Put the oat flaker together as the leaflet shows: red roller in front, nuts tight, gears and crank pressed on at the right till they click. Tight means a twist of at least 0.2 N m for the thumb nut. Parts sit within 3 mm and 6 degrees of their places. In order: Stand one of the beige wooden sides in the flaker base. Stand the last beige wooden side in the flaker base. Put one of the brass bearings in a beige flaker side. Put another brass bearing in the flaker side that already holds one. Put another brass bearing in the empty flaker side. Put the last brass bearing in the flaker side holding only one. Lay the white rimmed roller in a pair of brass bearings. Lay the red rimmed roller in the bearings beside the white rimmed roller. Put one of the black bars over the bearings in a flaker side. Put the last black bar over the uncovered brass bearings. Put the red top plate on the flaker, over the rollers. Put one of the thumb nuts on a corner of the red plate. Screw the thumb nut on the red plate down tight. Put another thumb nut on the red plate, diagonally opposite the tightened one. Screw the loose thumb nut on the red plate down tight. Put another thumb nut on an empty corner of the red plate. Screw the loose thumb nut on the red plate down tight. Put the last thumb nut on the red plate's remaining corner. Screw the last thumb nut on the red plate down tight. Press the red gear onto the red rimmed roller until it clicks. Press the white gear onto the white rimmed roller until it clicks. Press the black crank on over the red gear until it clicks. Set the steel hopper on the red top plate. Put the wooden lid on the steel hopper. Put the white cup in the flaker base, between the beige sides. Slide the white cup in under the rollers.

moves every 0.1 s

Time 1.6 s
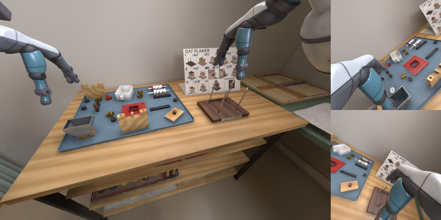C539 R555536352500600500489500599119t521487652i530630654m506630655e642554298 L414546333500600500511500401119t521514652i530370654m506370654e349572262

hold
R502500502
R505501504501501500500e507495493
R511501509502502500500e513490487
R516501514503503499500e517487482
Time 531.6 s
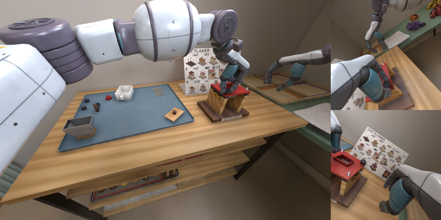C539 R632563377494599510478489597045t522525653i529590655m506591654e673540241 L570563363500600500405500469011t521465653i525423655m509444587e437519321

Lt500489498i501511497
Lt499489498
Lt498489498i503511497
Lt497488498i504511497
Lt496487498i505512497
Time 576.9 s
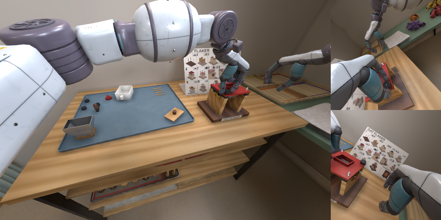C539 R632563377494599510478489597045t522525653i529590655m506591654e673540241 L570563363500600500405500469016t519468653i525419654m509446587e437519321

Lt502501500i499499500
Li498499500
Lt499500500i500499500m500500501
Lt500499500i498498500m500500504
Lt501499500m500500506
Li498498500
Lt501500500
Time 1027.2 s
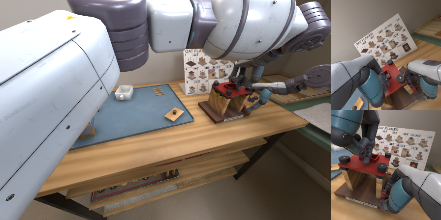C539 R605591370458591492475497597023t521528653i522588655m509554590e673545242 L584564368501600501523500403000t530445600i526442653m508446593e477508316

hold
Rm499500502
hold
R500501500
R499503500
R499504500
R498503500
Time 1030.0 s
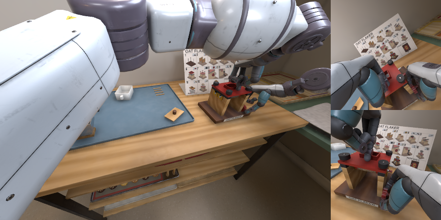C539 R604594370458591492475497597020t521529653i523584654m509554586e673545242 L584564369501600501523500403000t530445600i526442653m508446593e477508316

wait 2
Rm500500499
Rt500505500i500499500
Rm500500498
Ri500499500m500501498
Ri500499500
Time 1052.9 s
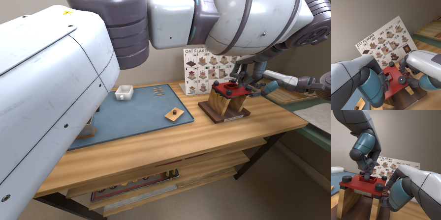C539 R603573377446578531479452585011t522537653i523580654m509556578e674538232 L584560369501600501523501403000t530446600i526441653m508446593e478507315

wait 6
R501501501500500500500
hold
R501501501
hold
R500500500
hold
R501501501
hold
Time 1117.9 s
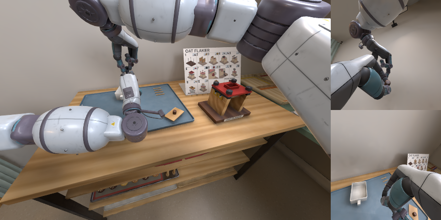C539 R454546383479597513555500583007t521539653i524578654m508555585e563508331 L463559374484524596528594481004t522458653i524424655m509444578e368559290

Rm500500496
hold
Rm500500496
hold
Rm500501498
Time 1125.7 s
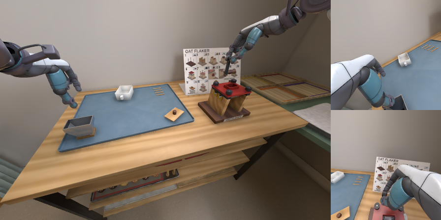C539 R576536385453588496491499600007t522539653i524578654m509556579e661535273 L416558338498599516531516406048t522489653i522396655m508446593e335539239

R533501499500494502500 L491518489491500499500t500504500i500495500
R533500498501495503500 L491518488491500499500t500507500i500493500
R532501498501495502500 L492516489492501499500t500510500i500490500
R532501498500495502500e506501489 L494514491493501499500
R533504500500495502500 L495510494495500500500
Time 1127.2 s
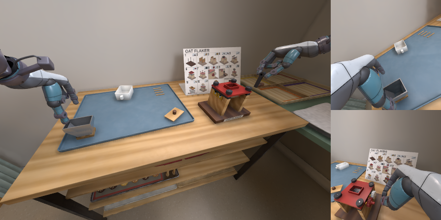C539 R619554384448584487469495595007t522539653i524578654m509556579e667541259 L412567332500600500531500405064t522499653i521385655m508446593e334541234

R493532496
R491534497
R489532497
R488527497
R489521497
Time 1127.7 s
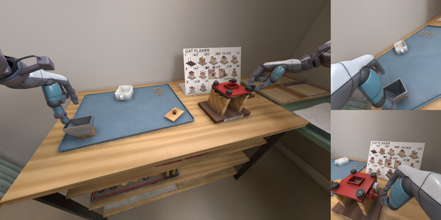C539 R614570382448585487469496595007t522539653i524578654m509556579e669544255 L412567331500600500531500405064t522499653i521385655m508446593e334541234

R492515498
R495510498
R498505499
hold
hold
R499500500
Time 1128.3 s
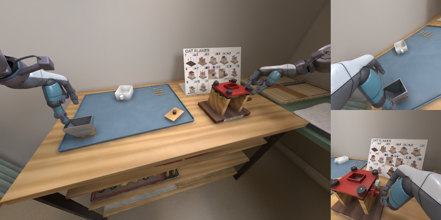C539 R612574382448585487469496595007t522539653i524578654m509556579e669545254 L412567331500600500531500405064t522499653i521385655m508446593e334541234

hold
R499500499
R498500499
R496500499
R496500499
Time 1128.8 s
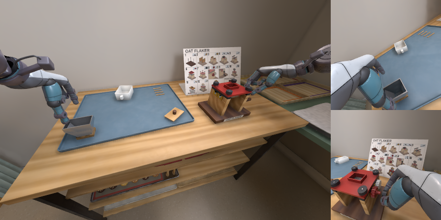C539 R611574382448585487469496595007t522539653i524578654m509556579e669545254 L412567332500600500531500405064t522499653i521385655m508446593e334541234

R497500498
R498500499
R498500499
R497500500
R497500499
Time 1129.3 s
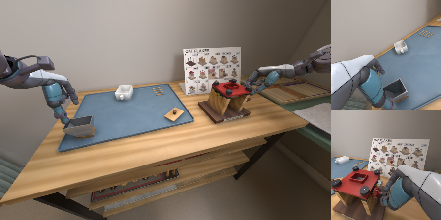C539 R610574381448585487469496595007t522539653i524578654m509556579e669545254 L412567332500600500531500405064t522499653i521385655m508446593e334541234

R497500499
R497500499
R497500499
R500500500
hold
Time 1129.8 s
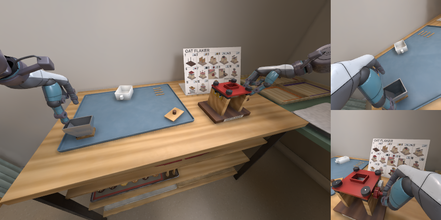C539 R609574381448585487469496595007t521540653i524578654m509556579e669545253 L412567331500600500531500405064t522499653i521385655m508446593e334541234

hold
hold
hold
hold
R500501499
R500502499
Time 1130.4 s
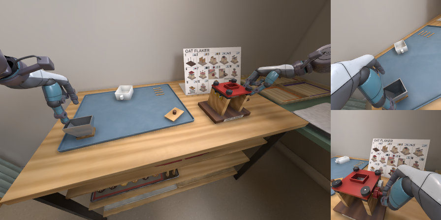C539 R609574381448585487469496595007t521539653i524578654m509556579e669545253 L412567331500600500531500405064t522499653i521385655m508446593e334541234

hold
hold
Rt503514496
hold
hold
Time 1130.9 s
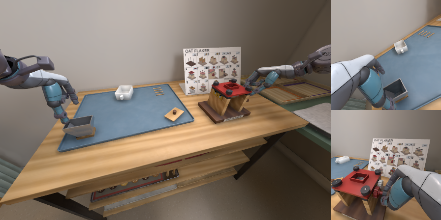C539 R609575381448585487469496595007t522540653i524578654m509556579e669545253 L412567331500600500531500405064t522499653i521385655m508446593e334541234

R499500500
R498500499
R497500499
hold
R498501500
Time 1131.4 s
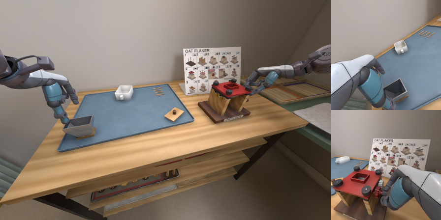C539 R609575380448585487469496595007t522540653i524578654m509556579e669545253 L412567332500600500531500405064t522499653i521385655m508446593e334541234

R498501500
hold
hold
R498501500
hold
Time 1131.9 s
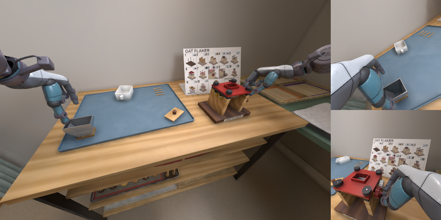C539 R608575380448585487469496595007t522539653i524578654m509556579e669545253 L412567332500600500531500405064t522499653i521385655m508446593e334541234

R498501500
R498501500
R498501500
R498501500
R498501500
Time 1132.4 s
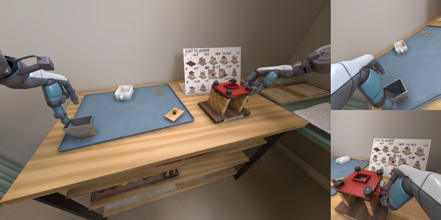C539 R608575380448585487469496595007t522539653i524578654m509556579e669545253 L412567332500600500531500405064t522499653i521385655m508446593e334541234

R498501500
R498501500
R497501500
hold
R498501500
R498501500500500501500
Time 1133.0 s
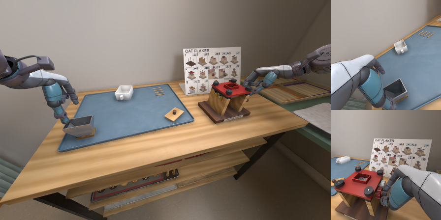C539 R607575380448585487469496595007t522539653i524578654m509556579e669545253 L412567332500600500531500405064t522499653i521385655m508446593e334541234

R497501499
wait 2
R497501500
R497500500
R496500499
hold
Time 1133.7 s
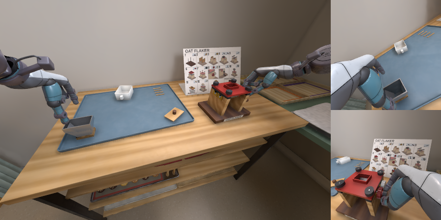C539 R606574379448584487470495595007t522540653i523578654m509556579e669545252 L412567331500600500531500405064t522499653i521385655m508446593e334541234

R496500499500500499500
R499499500500500500500
hold
R499500500
hold
hold
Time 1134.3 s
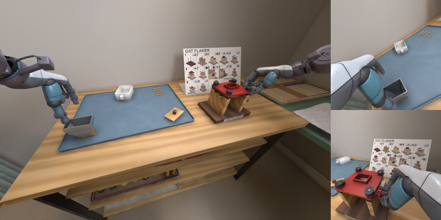C539 R607574379448584487470495595007t522540653i523578654m509556579e670545252 L412567331500600500531500405064t522499653i521385655m508446593e334541234

hold
hold
R499500500
R500500500
hold
hold
R501499500
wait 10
R501500500
R502500500
R502499501
R502499501
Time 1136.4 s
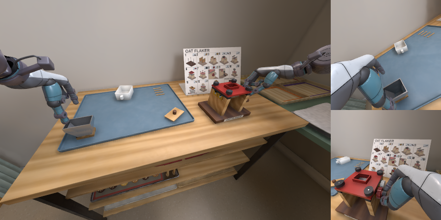C539 R607574380448584487470496595007t523540653i524578654m509556579e670545252 L412567332500600500531500405064t522499653i521385655m508446593e334541234

R502500501
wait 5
R500500500
hold
hold
hold
R501500500
hold
Rt500508498i500493499
Rt500501500i500499500
Rt500499500i500501500
hold
Rt500499500
Rt500499500i500501500
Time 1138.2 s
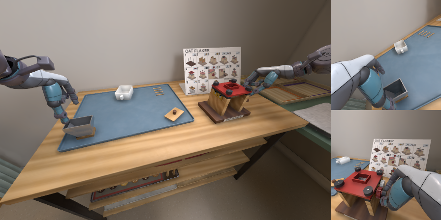C539 R608574380448584487470495595010t523538653i523580655m509556579e670545252 L412567331500600500531500405064t522499653i521385655m508446593e334541234

Rt500495500i500504500
Rt499493500i499506500m500499506
Rm500498509
Rt499497500i499501500m500498509
Rt499498500i499501500m500500504
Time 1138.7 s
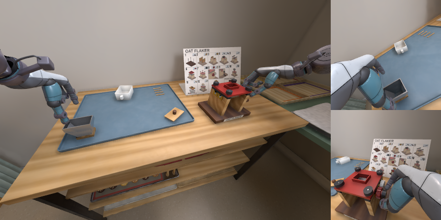C539 R608574380448584487470495595018t522531653i522586655m509553588e670545252 L412567331500600500531500405064t522499653i521385655m508446593e334541234

R502498501m500500503
R505496502t500497500i500502500m500500503
R508494504t500498500m500500503
R511493504t500498500i500501500m500501503
R514492505t500498500i500501500
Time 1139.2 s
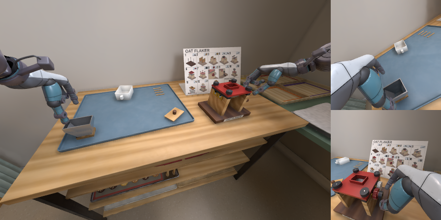C539 R611572381448584487470495595022t521528653i522588655m509554592e669545253 L412567331500600500531500405064t522499653i521385655m508446593e334541234

R516492504t500497500i500502500
R517493503t500498500
R518494503
R518495503
R518495503
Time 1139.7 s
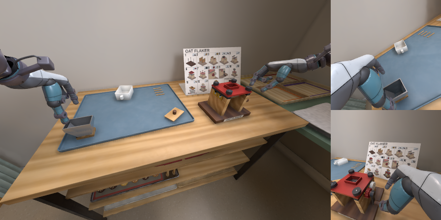C539 R621568383447584487470495595025t521526653i522590655m509554593e669545255 L412567332500600500531500405064t522499653i521385655m508446593e334541234

R516495503
R512496503
R508498502
R505499502
hold
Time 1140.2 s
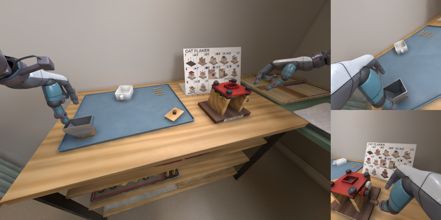C539 R626567384447584487470495595026t521526653i522590655m509554593e668545256 L412567331500600500531500405064t522499653i521385655m508446593e334541234

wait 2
Lt500501500i500499500
Lt500503500i502496500m500499511
Lt500508500i505491500m499486537
Lt500511499i507491500m498451556
Lt500511498i506491499m498435546
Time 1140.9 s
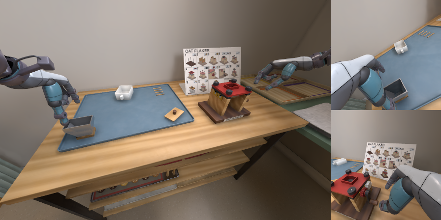C539 R626567384448584487470495595026t521526653i522590655m509554593e668545256 L412567332500600500531500405083t521507653i526376655m507432632e334541234

Li504494499m499445523
Lm500467504
Lt500501500m500485500
hold
hold
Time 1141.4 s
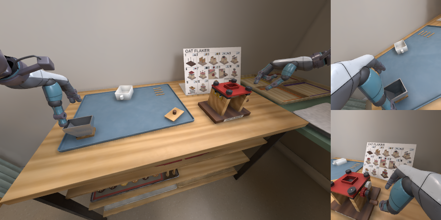C539 R626567384448584487470495595026t521526653i522590655m509554593e668545256 L412567332500600500531500405119t521514652i530371654m506371654e334541234

hold
L500502500t500497501i500502501m500503500
L501504500t500498501m500502500
L500507500t500496501i500504501m500505500
L499510500t500496501i500505500m500505500
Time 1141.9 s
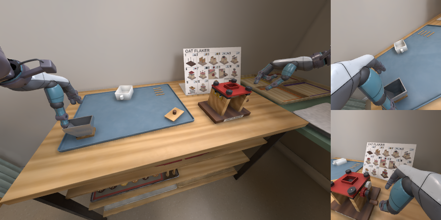C539 R626567384448584487470495595026t521526653i522590655m509554593e668545256 L412569332500600500531500405116t522510653i530375655m506374654e334542233

L499514500t500494501m500505500
L500515499t500494500i500504499m500505500
L501515499i500504500m500505500
L501515499t500497500i500505500m500505500
L500516500t500495500i500505500m500505500
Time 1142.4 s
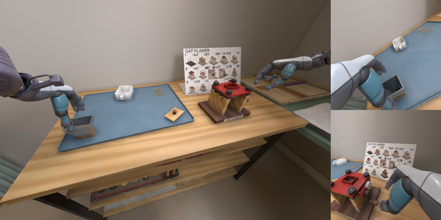C539 R626567384448584487470495595026t521526653i522590655m509554593e668545256 L412577331500600500531500405100t522503653i530383655m506382654e333544232

L500516501t500496500i500503500m500501500
L500515501t500499500m500501500
L500511501t500498500i500503500m500504500
L500508500t500495500i500505500m500505500
L500506499500501500500t500495500i500505500m500505500
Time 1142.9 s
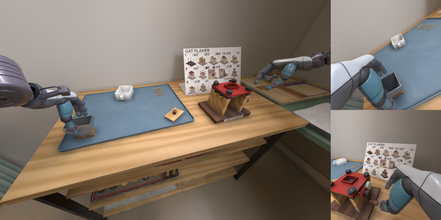C539 R626567384448584487470495595026t521526653i522590655m509554593e668545256 L412583332500600500531500405089t522497653i530389654m506387654e333546231

Lt500496500i500504500m500505500
Lm500501500
Lt500493500i500505500m500502500
Lt500498500i500501500
Lt500497500i500503500m500502500
Li500503500m500503500
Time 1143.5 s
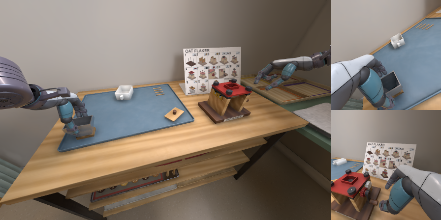C539 R626567384448584487470495595026t521526653i522590655m509554593e668545256 L412584331500600500530500405079t522491653i530393654m506391654e333546230

Lt500496500i500505500m500505500
Li500505500m500505500
Lt500496500i500505500m500505500
Lt500496500m500505500
Lt500496500m500504500
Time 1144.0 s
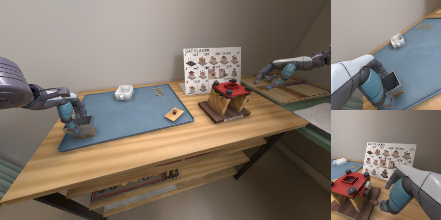C539 R626567384448584487470495595026t521526653i522590655m509554593e668545256 L412584331500600500530500405067t522487653i530401654m506398654e333546230

Lt500499500m499500500
Lt500496500i500503500m500501500
Lt499498500i501500500m500501500
Lt500497500i500502500
Lt500499500
Lt500496500i500505500m500504500
Lt500496500i500505500m500505500
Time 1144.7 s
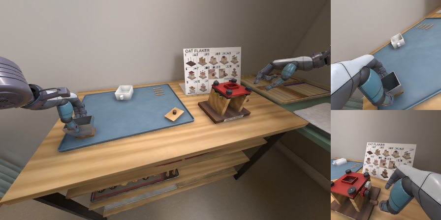C539 R626567384448584487470495595026t521526653i522590655m509554593e668545256 L412584331500600500530500405058t522481653i530405655m506402654e333546230

Lt500501500i500505500m500505500
Lt500501500i500499500m500505500
Li500499500m500505500
Lt500499500i500501500m499500500
Lt500495500i500504500m500500499
